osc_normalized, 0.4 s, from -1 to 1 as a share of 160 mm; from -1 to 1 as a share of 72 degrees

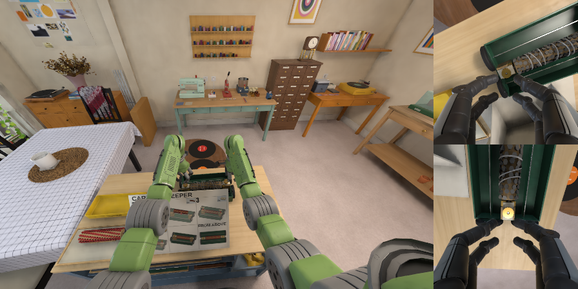R 625 -138 1011, 0 -1 -100, 100 8 0, 26, tips 18 -21 147, 18 21 147, -18 21 147, -18 -21 147. L 624 134 1031, -1 0 -100, -40 -92 0, 25, tips 18 21 147, 18 -21 147, -18 -21 147, -18 21 147. Base. Camera 120 -8 1699, 75 -7 -65, -9 -100 0

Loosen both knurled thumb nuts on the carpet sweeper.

[0.002, 0.140, -0.067, 0.002, -0.004, -0.049, 0.58, 0.000, 0.000, 0.000, 0.000, 0.000, 0.000, 0.000, 0.000, 0.000, 0.000, 0.000, 0.000, 0.002, -0.002, -0.181, 0.000, -0.002, -0.049, 0.60, 0.000, 0.000, 0.000, 0.000, 0.000, 0.000, 0.000, 0.000, 0.000, 0.000, 0.000, 0.000, 0.000, 0.000, 0.000]
